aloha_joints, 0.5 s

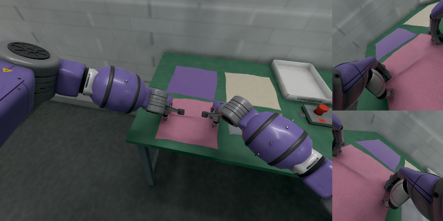R joints 62 30 -60 92 20 -67 54, 556 -105 15, 2 0 -100, 100 2 2, 28, tips 15 26 125, 24 68 126, 6 68 126, -10 40 66. L joints 101 31 -117 94 33 -54 96, 549 100 15, 1 0 -100, -100 -2 -1, 27, tips 15 -26 124, 23 -67 126, 6 -68 125, -10 -40 66. Torso joints 475. Base. Head 12 50. Camera 140 16 540, 63 13 -77, 21 -98 0
[1.758, 0.533, -2.044, 1.632, 0.569, -0.937, 1.668, 0.28, 0.015, -0.026, 0.124, 0.023, -0.067, 0.126, 0.006, -0.068, 0.125, -0.010, -0.040, 0.066, 1.077, 0.529, -1.045, 1.605, 0.343, -1.170, 0.947, 0.29, 0.015, 0.026, 0.125, 0.024, 0.068, 0.126, 0.006, 0.068, 0.126, -0.010, 0.040, 0.066, 0.475, 0.000, 0.000, 0.000, 0.209, 0.874]

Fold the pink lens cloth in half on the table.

[1.751, 0.529, -2.044, 1.621, 0.567, -0.931, 1.667, 0.28, 0.015, -0.026, 0.124, 0.023, -0.067, 0.125, 0.006, -0.068, 0.125, -0.010, -0.040, 0.066, 1.077, 0.523, -1.047, 1.589, 0.343, -1.160, 0.943, 0.22, 0.016, 0.031, 0.125, 0.021, 0.062, 0.126, 0.004, 0.062, 0.126, -0.010, 0.040, 0.066, 0.474, 0.000, 0.000, 0.000, 0.209, 0.873]
